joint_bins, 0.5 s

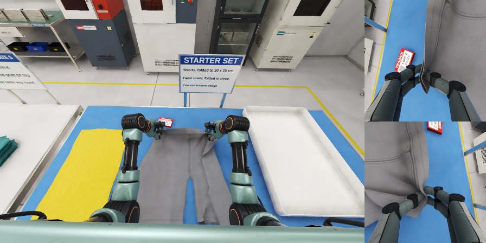R joints 9 -6 102 11 -86 6, 559 -135 84, 42 30 -86, 91 -14 39, 0, tips 0 -10 144, 12 5 144, -12 5 144. L joints 10 -8 102 10 -86 5, 560 129 84, 42 -29 -86, -91 -14 -39, 0, tips 0 5 142, 12 -8 145, -12 -8 145. Torso joints 758. Base. Head 1 51. Camera 134 1 713, 62 1 -79, 2 -100 0

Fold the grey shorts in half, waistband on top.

129 128 125 128 129 128 0 128 128 128 128 128 128 128 128 128 129 128 125 128 129 128 0 128 128 128 128 128 128 128 128 128 128 137 128 128 128 128
